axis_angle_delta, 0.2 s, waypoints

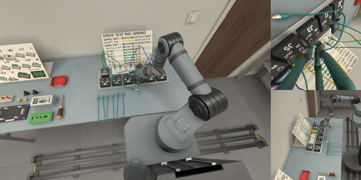R 587 111 90, 49 51 -71, -37 85 37, 17. Base. Head -8 62. Camera 4 160 908, 46 -7 -88, -14 -99 0

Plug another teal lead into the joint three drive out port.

position: 0.0 0.0 0.0; gripper: 0.0
head: -0.1 0.0
